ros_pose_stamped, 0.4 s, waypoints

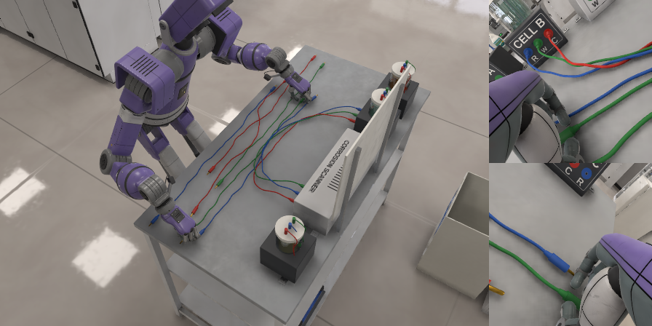R 385 -431 4, 0 -8 -100, 100 1 0, 10, tips 18 30 106, 18 65 108, 7 44 74, -10 40 66. L 380 347 0, 14 8 -99, -99 -1 -14, 9, tips 18 -30 106, 17 -65 108, 6 -43 74, -10 -40 66. Base. Camera 1016 -927 1331, -38 51 -78, 82 57 -3
right_pose: {position: {x: 0.3849, y: -0.4308, z: 0.0041}, orientation: {x: 0.704, y: 0.709, z: -0.029, w: 0.028}}
right_gripper: {position: 0.0095}
right_thumb: {thumb_x: 0.0177, thumb_y: 0.0295, thumb_z: 0.1064}
right_index: {index_x: 0.0178, index_y: 0.0645, index_z: 0.1076}
right_middle: {middle_x: 0.0067, middle_y: 0.0435, middle_z: 0.0742}
right_ring: {ring_x: -0.0099, ring_y: 0.0402, ring_z: 0.0655}
left_pose: {position: {x: 0.3802, y: 0.3475, z: -0.0003}, orientation: {x: -0.709, y: 0.701, z: -0.019, w: 0.078}}
left_gripper: {position: 0.0090}
left_thumb: {thumb_x: 0.0177, thumb_y: -0.0299, thumb_z: 0.1058}
left_index: {index_x: 0.0174, index_y: -0.0648, index_z: 0.1082}
left_middle: {middle_x: 0.0059, middle_y: -0.0431, middle_z: 0.0737}
left_ring: {ring_x: -0.0100, ring_y: -0.0402, ring_z: 0.0656}
base: {forward: 0.0000, left: 0.0000, turn_left: 0.000}

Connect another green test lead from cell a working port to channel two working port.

right_pose: {position: {x: 0.3852, y: -0.4306, z: -0.0078}, orientation: {x: 0.704, y: 0.709, z: -0.029, w: 0.029}}
right_gripper: {position: 0.0097}
right_index: {index_x: 0.0174, index_y: 0.0637, index_z: 0.1072}
right_middle: {middle_x: 0.0067, middle_y: 0.0436, middle_z: 0.0736}
right_ring: {ring_x: -0.0099, ring_y: 0.0401, ring_z: 0.0656}
left_pose: {position: {x: 0.3734, y: 0.3480, z: -0.0072}, orientation: {x: -0.709, y: 0.705, z: 0.028, w: 0.029}}
left_gripper: {position: 0.0099}
left_thumb: {thumb_x: 0.0177, thumb_y: -0.0289, thumb_z: 0.1068}
left_index: {index_x: 0.0172, index_y: -0.0643, index_z: 0.1081}
left_middle: {middle_x: 0.0059, middle_y: -0.0434, middle_z: 0.0738}
left_ring: {ring_x: -0.0101, ring_y: -0.0404, ring_z: 0.0650}
base: {forward: 0.0001, left: 0.0000, turn_left: 0.000}
